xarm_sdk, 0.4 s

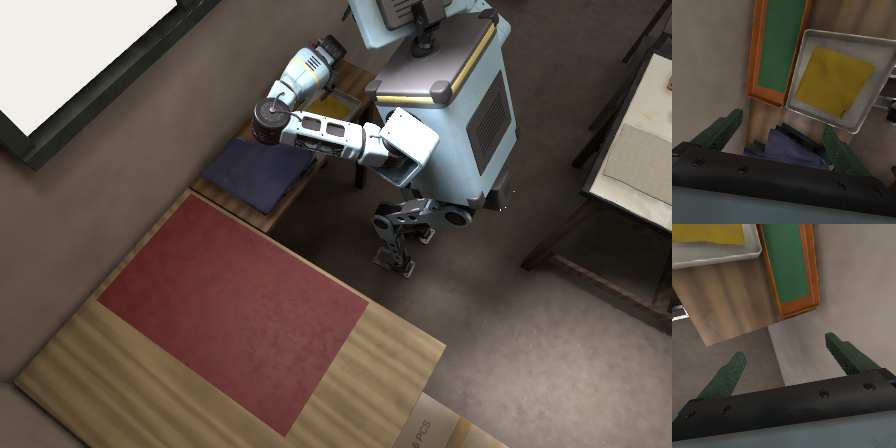R 443 -217 184, 42 -1 -91, 91 -2 42, 110. L 452 87 184, 42 -1 -91, -91 3 -42, 110. Base. Camera -186 962 1364, 23 -37 -90, -85 -52 0
right.set_servo_cartesian([443.4, -217.2, 184.4, 154.9, -0.1, 88.7])
right.set_gripper_position(850)
left.set_servo_cartesian([451.7, 87.2, 184.4, -155.2, 0.1, -91.6])
left.set_gripper_position(848)
base.move(0.0, 0.0, 0.0)

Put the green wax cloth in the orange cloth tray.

finish()
